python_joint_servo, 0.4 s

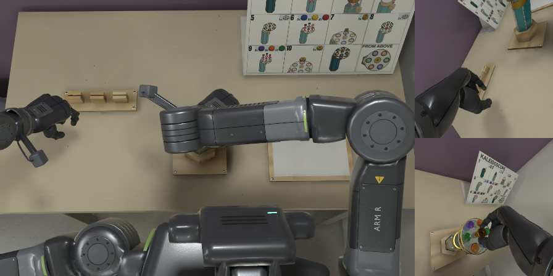R joints 129 -10 -96 101 -87 99 -48, 352 112 228, 0 0 -100, 90 -44 1, 8, tips 10 30 125, 19 63 126, 6 44 70, -10 41 62, -21 41 56. L joints 109 121 -97 126 100 -63 -24, 278 453 128, 0 1 -100, -90 44 1, 13, tips 15 -27 125, 15 -67 125, 7 -44 74, -10 -40 66, -21 -39 60. Torso joints 229. Base. Camera 39 51 1091, 30 7 -95, 25 -97 1
right.servo_j([2.247, -0.175, -1.673, 1.755, -1.516, 1.731, -0.831])
right.gripper.move(0.008)
right.move_thumb(0.010, 0.030, 0.125)
right.move_index(0.019, 0.063, 0.126)
right.move_middle(0.006, 0.044, 0.070)
right.move_ring(-0.010, 0.041, 0.062)
right.move_little(-0.021, 0.041, 0.056)
left.servo_j([1.903, 2.115, -1.694, 2.198, 1.753, -1.104, -0.417])
left.gripper.move(0.013)
left.move_thumb(0.015, -0.027, 0.125)
left.move_index(0.015, -0.067, 0.125)
left.move_middle(0.007, -0.044, 0.074)
left.move_ring(-0.010, -0.040, 0.066)
left.move_little(-0.021, -0.039, 0.060)
torso.move(0.229)
base.move(0.000, 0.000, 0.000)

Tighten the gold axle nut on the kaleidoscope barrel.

right.servo_j([2.247, -0.175, -1.672, 1.754, -1.515, 1.731, -0.831])
right.gripper.move(0.010)
right.move_thumb(0.016, 0.027, 0.124)
right.move_index(0.014, 0.068, 0.126)
right.move_middle(0.006, 0.044, 0.069)
right.move_little(-0.021, 0.041, 0.055)
left.move_index(0.015, -0.066, 0.125)
